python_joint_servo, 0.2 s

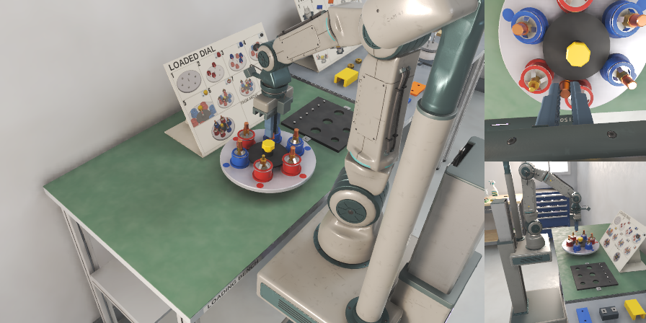R joints -14 -4 -28 130 -3 54 -12, 367 -83 169, 0 0 -100, 0 -100 0, 12. Torso joints 488. Base. Camera -211 710 885, 50 -58 -64, -76 -65 0
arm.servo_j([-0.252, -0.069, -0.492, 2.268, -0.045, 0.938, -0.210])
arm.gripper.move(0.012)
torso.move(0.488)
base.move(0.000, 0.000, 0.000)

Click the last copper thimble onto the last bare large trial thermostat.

arm.servo_j([-0.301, -0.114, -0.412, 2.319, -0.055, 0.937, -0.073])
arm.gripper.move(0.000)
